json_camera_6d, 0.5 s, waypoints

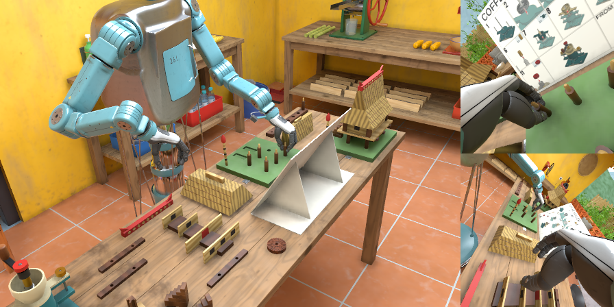R -188 30 1308, 5 87 50, 89 -27 37, 52, tips 15 13 124, 24 80 126, 6 80 125. L 222 -23 1679, 6 89 46, -92 -13 37, 7, tips 15 -36 124, 24 -60 125, 6 -55 124. Base. Camera 1641, -5 -87 -50
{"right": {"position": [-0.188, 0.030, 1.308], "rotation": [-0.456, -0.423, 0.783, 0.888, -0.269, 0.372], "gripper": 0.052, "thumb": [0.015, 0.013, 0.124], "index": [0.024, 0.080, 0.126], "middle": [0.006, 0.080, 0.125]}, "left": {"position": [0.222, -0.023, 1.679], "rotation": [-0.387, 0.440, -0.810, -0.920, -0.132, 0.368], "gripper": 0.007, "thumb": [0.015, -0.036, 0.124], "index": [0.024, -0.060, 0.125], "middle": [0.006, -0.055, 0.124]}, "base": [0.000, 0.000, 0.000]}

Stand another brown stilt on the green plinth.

{"right": {"position": [-0.188, 0.030, 1.308], "rotation": [-0.456, -0.423, 0.783, 0.888, -0.269, 0.372], "gripper": 0.052, "thumb": [0.015, 0.013, 0.124], "index": [0.024, 0.080, 0.126], "middle": [0.006, 0.080, 0.125]}, "left": {"position": [0.221, -0.024, 1.678], "rotation": [-0.386, 0.448, -0.806, -0.921, -0.137, 0.365], "gripper": 0.015, "thumb": [0.015, -0.032, 0.124], "index": [0.023, -0.065, 0.126], "middle": [0.006, -0.059, 0.125]}, "base": [0.000, 0.000, 0.000]}
